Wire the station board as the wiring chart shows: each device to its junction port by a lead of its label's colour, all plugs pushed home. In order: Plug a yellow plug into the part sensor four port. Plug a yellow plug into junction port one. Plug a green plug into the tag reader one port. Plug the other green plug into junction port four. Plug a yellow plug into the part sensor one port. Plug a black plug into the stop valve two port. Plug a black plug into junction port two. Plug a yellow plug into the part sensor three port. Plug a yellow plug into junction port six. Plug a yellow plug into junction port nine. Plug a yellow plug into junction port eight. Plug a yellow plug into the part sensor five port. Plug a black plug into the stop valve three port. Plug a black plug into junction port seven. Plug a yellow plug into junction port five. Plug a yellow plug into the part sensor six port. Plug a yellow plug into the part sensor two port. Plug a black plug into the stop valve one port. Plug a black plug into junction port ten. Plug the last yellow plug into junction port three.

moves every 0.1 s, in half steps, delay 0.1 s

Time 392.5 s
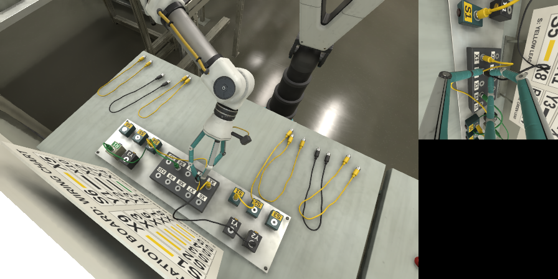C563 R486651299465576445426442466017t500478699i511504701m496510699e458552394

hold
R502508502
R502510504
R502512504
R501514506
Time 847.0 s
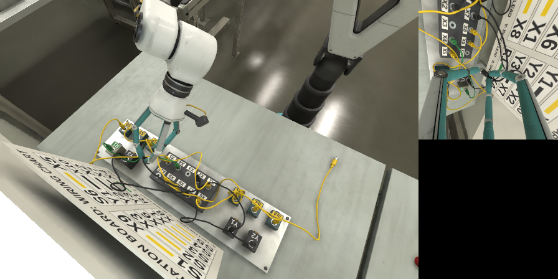C563 R454622301454578458441438448021t500468699i508504700m492507700e471559419

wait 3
R502506502498500498500
R502516502496500496500
R500534502493500493500
R498548502487500491500
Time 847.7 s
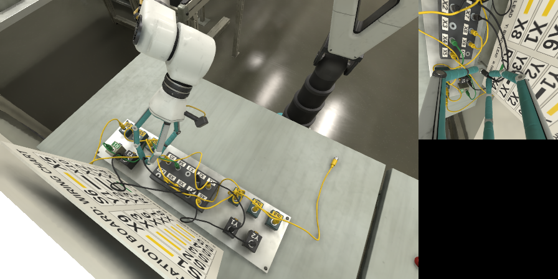C563 R454624301455579458440438449022t500467699i508504700m492507700e471560419

R498558504485500488500
R497560506483500488500
R499558506487500491500
R500558504
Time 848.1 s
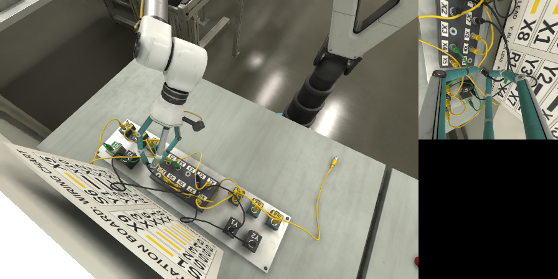C563 R453634301460578451436438454022t500467699i508504700m492507700e470564423

R504550502
R504544502
R506530503
R504522504
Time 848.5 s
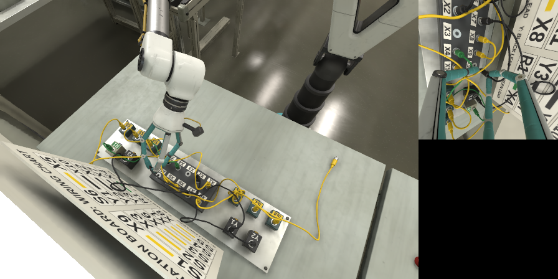C563 R453643301461577450435438455022t500468699i508504700m492507700e470567425

R504510502
R504506502
hold
hold
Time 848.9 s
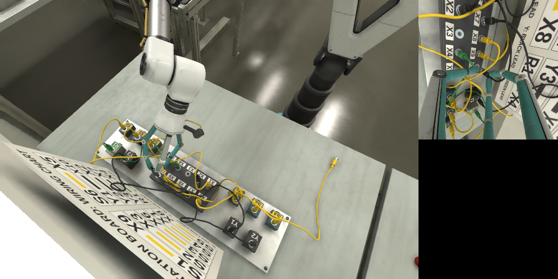C563 R453645302461577450435438455022t500468699i508504700m492507700e470568424

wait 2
R504500500502498500500
R506502501
R506504501504498500500
R504506500
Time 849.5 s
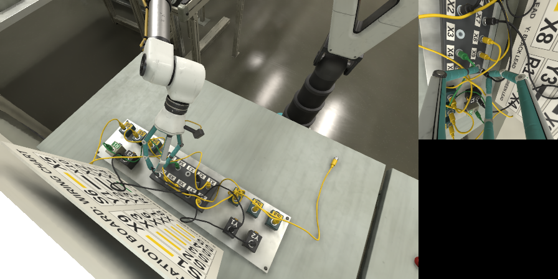C563 R453646302462578450435439455022t500468699i508504700m492507700e470568424

R504508500
R502508500
R502506502
R502504502
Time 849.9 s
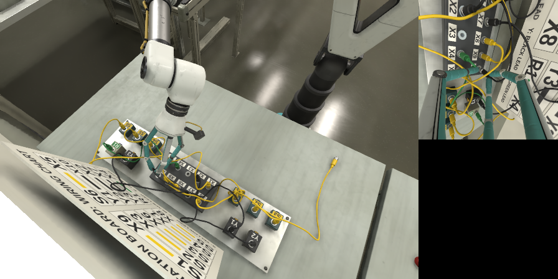C563 R453647302462578451436439453022t500468699i508504700m492507700e470568423

hold
R504502502
R504502500
R504504500
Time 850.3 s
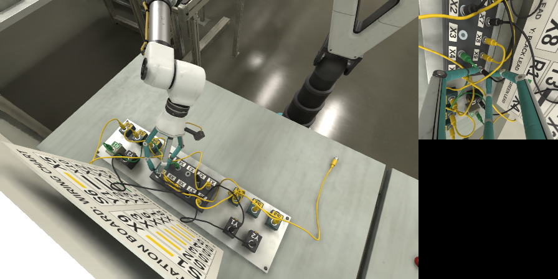C563 R453648302462578451436439454022t500468699i508504700m492507700e470569423

R502504500
hold
R502502500
R502502500
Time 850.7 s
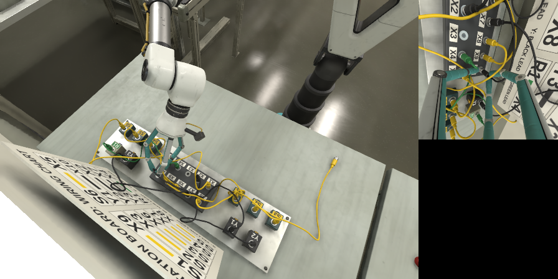C563 R453649302462578451436439453021t500468699i508504700m492507700e470569423

R502504502
R502504502
hold
R502496500
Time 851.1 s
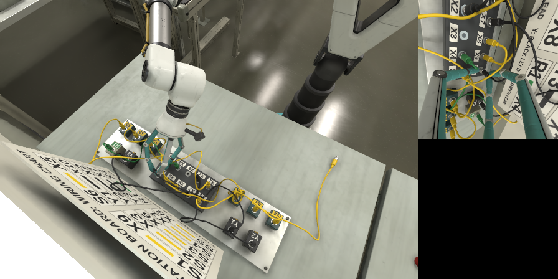C563 R453650302462578451436439454022t500468699i508504700m492508700e470569423

R502496500
hold
hold
hold
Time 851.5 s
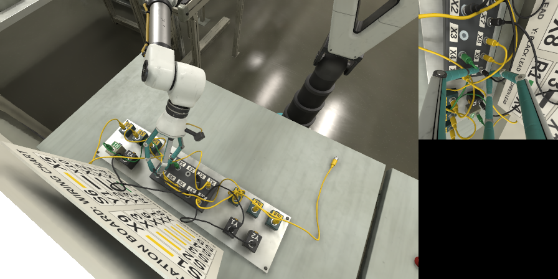C563 R453649302462578451436439454022t500468699i508504700m492508700e470569423

hold
Rt500505500i500500499m501497499
Rt500505501
Rt500505500m501497499
Rt500505500m501498499
hold
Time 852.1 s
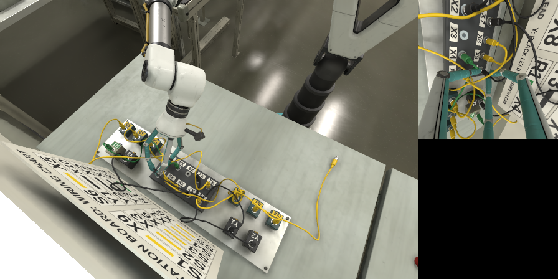C563 R453649302462578451436439454018t500475699i509504700m491506700e470569423

hold
Ri499500499
hold
hold
R502500502
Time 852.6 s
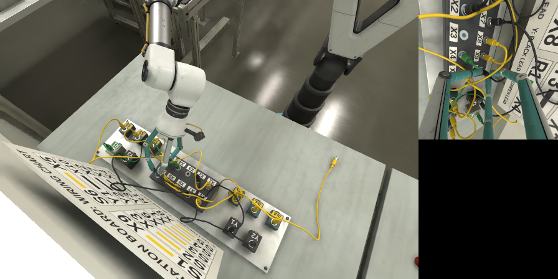C563 R453649302462578451436439454016t500478699i509503699m491506700e470569423

R502502502
R502504502
R502504502
R502506502
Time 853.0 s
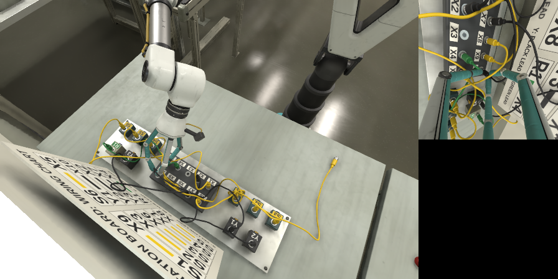C563 R453650302462578451436439454016t500478699i510504699m491506700e470569423

R504506502
R504506502
R504506502
hold
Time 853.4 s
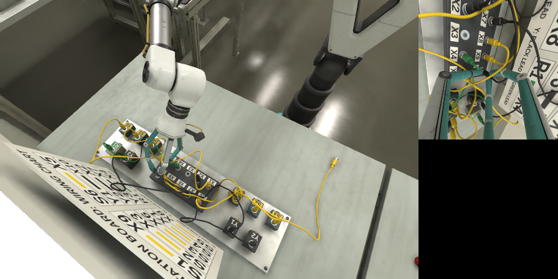C563 R453650302462578450436439454016t500478699i510504699m491507700e470570423

Ri499500499m500497499
R502504502500500500500m500496499
hold
Ri500501500
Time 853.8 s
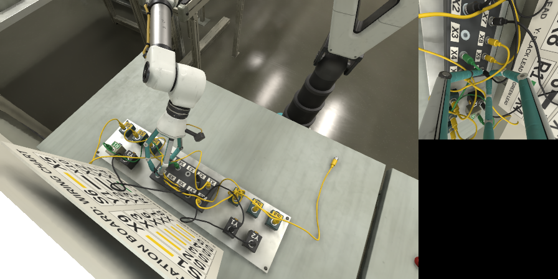C563 R453651302462578450436439454016t500478699i510504698m491507699e470570423

hold
Ri495501501m502495501
Ri494502501m501494501
Ri494503501m500492501
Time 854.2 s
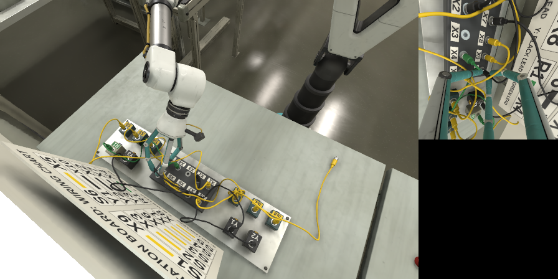C563 R453651302462578450436439454017t500478699i510505700m491507700e470570423

Ri494502500m501491500
Ri494500500
Ri494497499
hold
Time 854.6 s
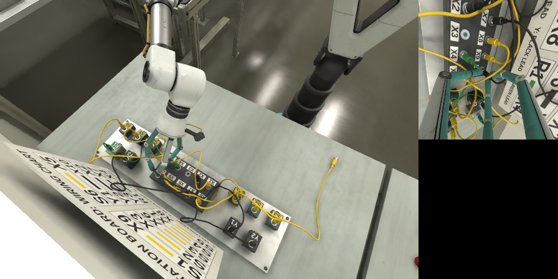C563 R453650302461578450436438454016t500478699i506506701m488506702e470570423

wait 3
R504502500
R504498500
R504496500
R504494500
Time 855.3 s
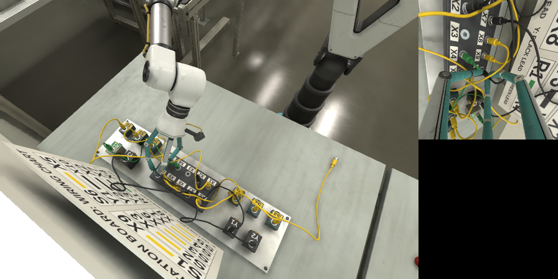C563 R453650302461578450436439454015t500478699i506504701m488504702e470570423

R504494500
hold
Ri501501499
Ri504502499
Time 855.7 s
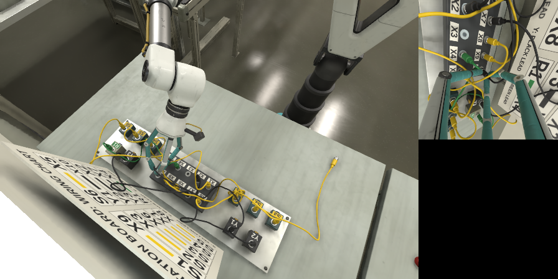C563 R453650302462578450436439454014t500478699i505503701m488502702e470569423

Rm503495499
Ri500502499
Ri496500498m502496499
Ri493499498m505503498
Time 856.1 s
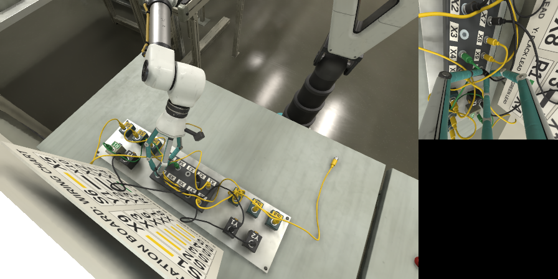C563 R453650302462578450436439454016t500478699i509505700m490501701e470569423

Ri493499499m506505498
Ri495500500
Ri496499500m508503497
R504496502i495498500m509499497
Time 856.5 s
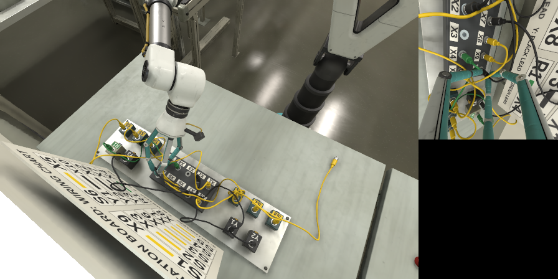C563 R453650302462578450436439454014t500478699i507505700m492506701e470569423

Ri495497500m509496497
hold
hold
hold
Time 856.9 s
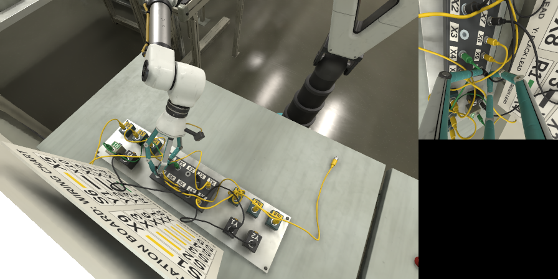C563 R453650302462578450436439454011t500478699i506504701m498506699e470569424

hold
Rt500504501i502501499m494495501
Ri504502499m493496501
Rt500505500m492496501
Ri501500499m496497501
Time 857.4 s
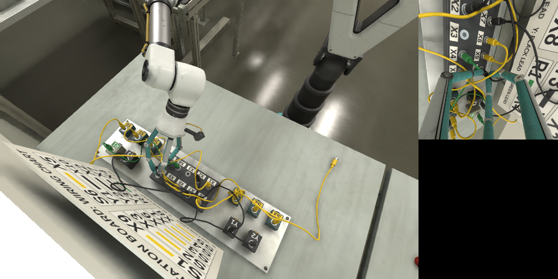C563 R453650302462578450436439454011t500481700i508505701m493503700e470569424

Ri497498498m501500500
Rt500501500i494497498m504501499
Ri492496498m505501499
Rm506501498
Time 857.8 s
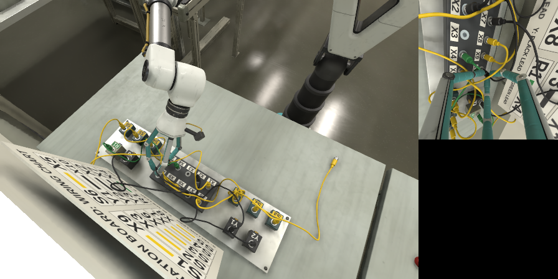C563 R453650302462578450436439454011t500484700i508504700m491503700e470569424

Ri493497498m509501498
Ri493497498m511501497
Rt500501500m510499497
Rt500502499i493498498m507495497
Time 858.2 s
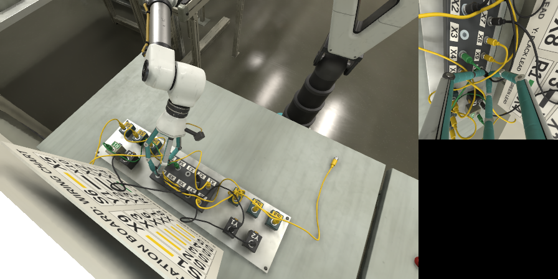C563 R453650302462578450436439454008t500484700i506503700m496507700e470569424

Rt500503499m502491498
hold
Rt500501500i502501500m493493501
R502500500t500502500i504502501m492492501
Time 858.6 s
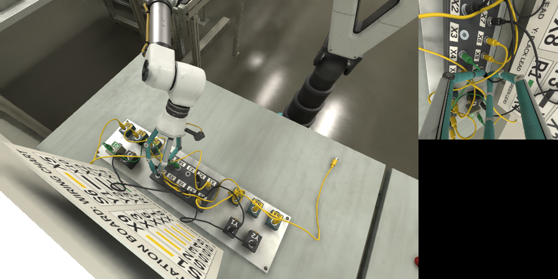C563 R453649302462578450436439454005t500484700i504502699m497506699e470569424

R500502498i505503500m492492500
R498504498t500503499i504503500m496492498
R498502498t500503499i500501500m503496497
R498502498t500502499i496498500m510501497
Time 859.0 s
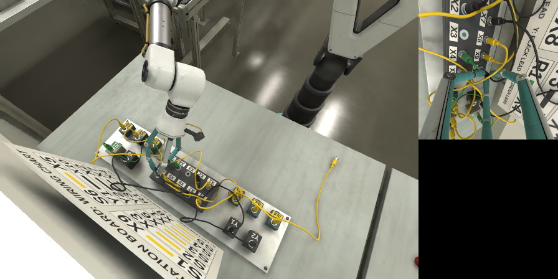C563 R453650302462578450436439454013t500485700i509505700m488499700e470569423

R500500498t500499500i492495500m514504498
R500500496t500497501m514504499
Rt500496501i489493496m513505499
Rt500499500i486493495m512506499
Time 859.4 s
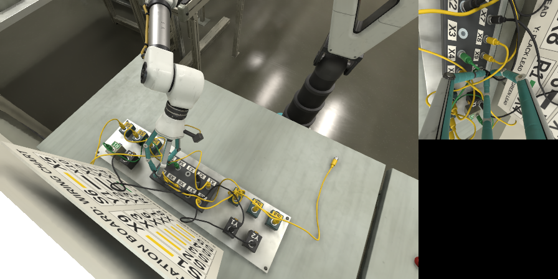C563 R452651301462578450436439454011t500485699i512506703m493500699e470570423

Ri486494495
Rm511506498
hold
Rt500502500m492492499
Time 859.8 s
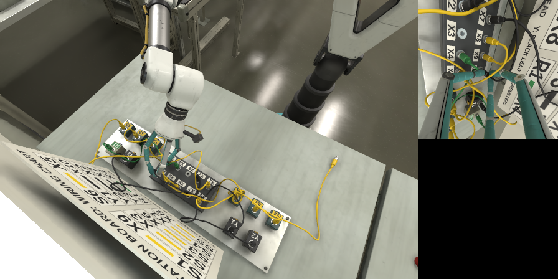C563 R452651301462578450436439454010t500483699i507504701m500509700e470570422

Rt500503500i492496497m489495499
Rt500505500
Rt500506500m495498500
Rt500507499m496497500
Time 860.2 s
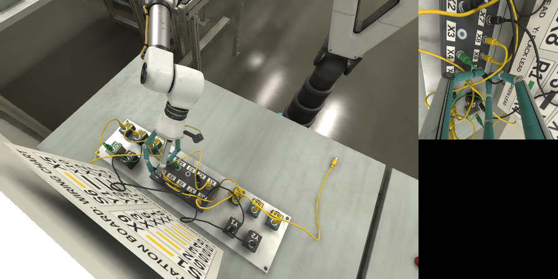C563 R452651301462578450436439454008t500484700i502504699m491507699e470570422

Rm497495500
Rt500505497m499494500
hold
hold
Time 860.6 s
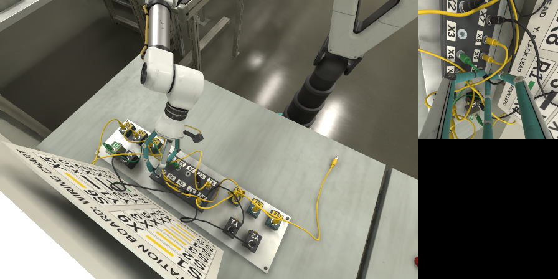C563 R452651301462578450436439454009t500486700i501505699m487506700e470570422

hold
hold
Rt500497501m513496496
Rt500495502
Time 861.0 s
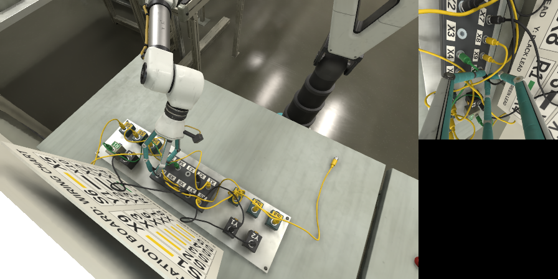C563 R452651301462578450436439454009t500486699i501505699m487505700e470570422

Rt500495503m511496497
Ri495497498m503495499
Rt500502500m498496500
Rt500507498i496498499m506496498
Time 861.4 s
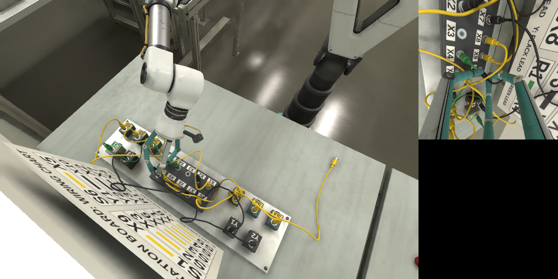C563 R452650301462578450436439454008t500480702i502502699m494505699e470570422

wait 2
Rt500504498
Rt500505497
hold
Rt500506497
Rt500507498
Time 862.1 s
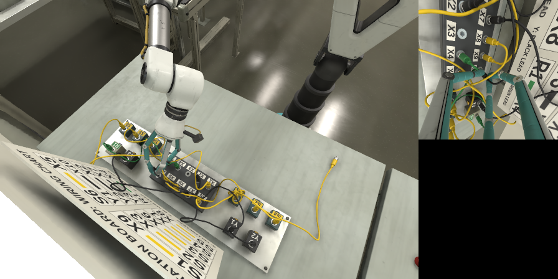C563 R452651301462578450436439454006t500483699i502503700m495506699e470570422

hold
R502500500
R502502500
R502504500
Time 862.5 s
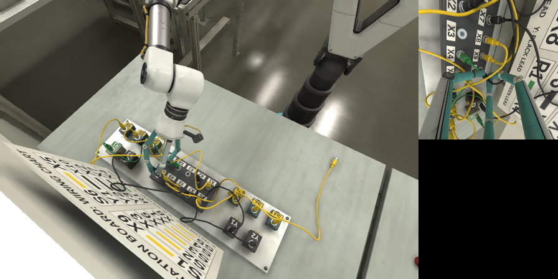C563 R452651301462578450436439454006t500485699i502504700m495507699e470570422

R502506498
R502508498
R504508498
R504508500
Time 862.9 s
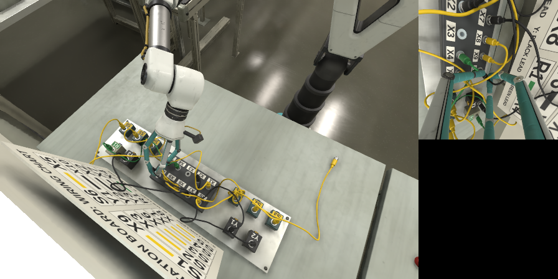C563 R452651301462578450436439454006t500486698i502505700m495508699e470570422

R504508500
hold
hold
hold
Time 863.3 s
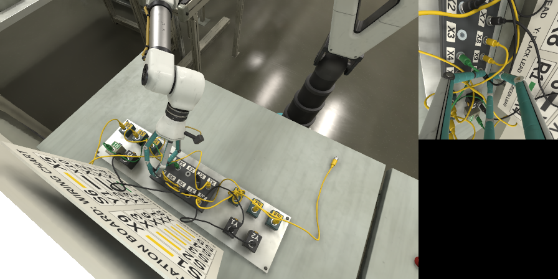C563 R453651300462578450436439454007t500486698i502506700m495508699e471570422

R502508500
R502510500
R502512500
R502514502
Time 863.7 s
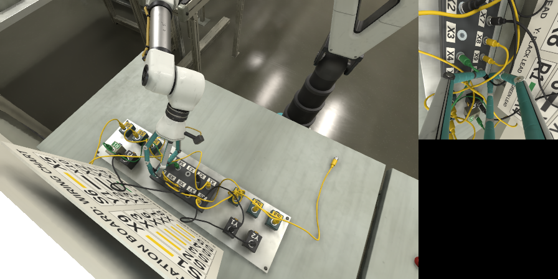C563 R453651300461578450436439454007t500487698i502506700m496509699e471570422

R502514502
R502514502t500496503
Rt500495503i493497497m502491498
R502508504t500493503i494500498m500492499
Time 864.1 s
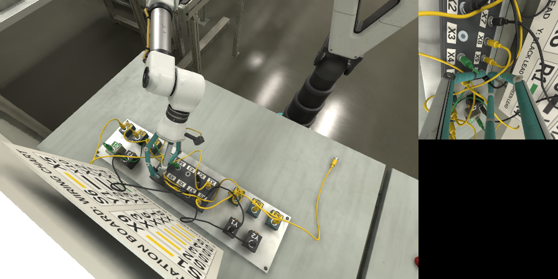C563 R453653300462578450436439454005t500485700i503502700m499509699e471571421

R502506504t500495502i494502499m499493500
Rt500497501
Rt500501499i493497497m503492498
Rt500504497
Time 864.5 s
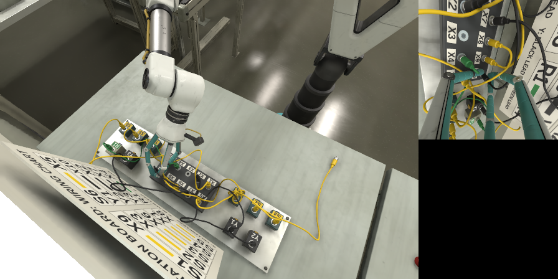C563 R453654300462578450436439454009t500481701i502503700m497509699e471571421

R502496502t500505497
Rt500506497
Rt500506498
R504498502t500506499
Rt500506500
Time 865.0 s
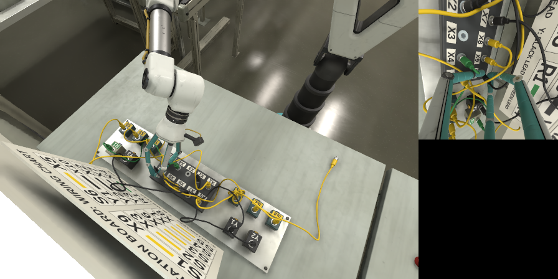C563 R453654300462578450436439453005t500485698i502502700m497508699e471571421

Rt500503502
R502498498
R502498496t500502501
R501500494t500501499
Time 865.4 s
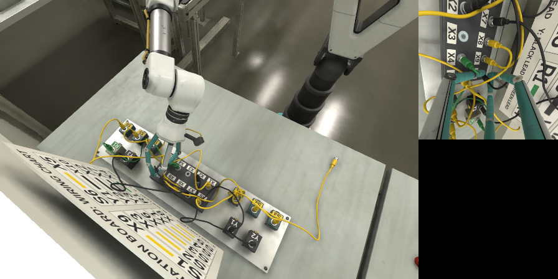C563 R453653300462578450436439453005t500485701i501502700m497508699e471571421

Rt500501498
R502500496t500498498
Rt500499498
R502498502
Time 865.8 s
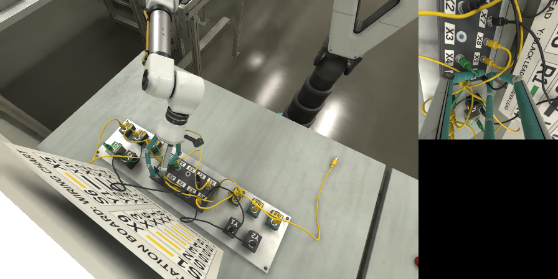C563 R453654299462578450436439454004t500483699i500501699m496506699e471571420

Rt500501500
R504496502t500503502m504495498
hold
Rt500503502
Rt500492501i504502499m493500500
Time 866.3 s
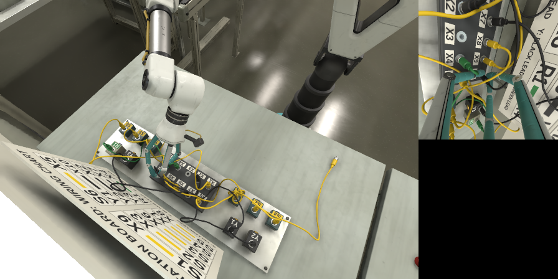C563 R453654299462578450436439454003t500485700i500500699m496506699e471571420

Rt500496499m494499499
Ri504502499m494499499
Rt500496499i505503500m493498499
Rt500494500i506504501m492497499
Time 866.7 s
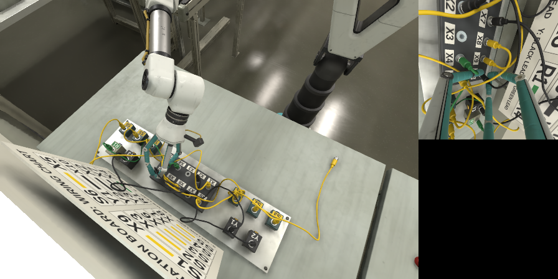C563 R453654299462578450436439454011t500481699i504502698m490507699e471571420

Ri507504501m491498500
Ri507504501m493503501
Ri507504501m498505501
R502498500i506503501m502504501
